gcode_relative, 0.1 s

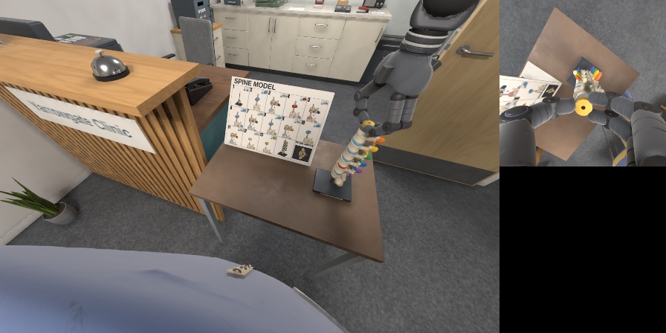R 598 -101 289, 0 -1 -100, -81 -59 1, 17, tips 0 -22 159, 15 17 160, -15 18 160. Base. Camera 124 28 575, 57 27 -78, 43 -90 0

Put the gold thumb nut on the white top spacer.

G91 G1 X-0.1 Y-0.6 Z-0.6 A0.0 B0.0 C-5.3 S2.3
